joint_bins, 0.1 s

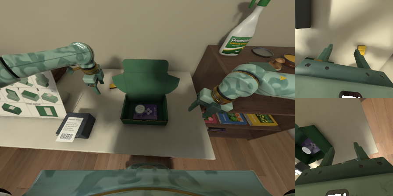R joints 103 68 -106 133 -117 80 64, 371 -231 909, 2 21 -98, -38 -90 -20, 60. L joints 95 46 -96 92 113 -99 -12, 538 274 891, 3 6 -100, 100 1 3, 68. Torso joints 289. Base. Head 0 54. Camera 159 0 1314, 58 0 -81, 0 -100 0

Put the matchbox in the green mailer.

128 128 128 128 128 128 128 140 125 111 131 95 131 129 121 157 128 128 128 128 128 128
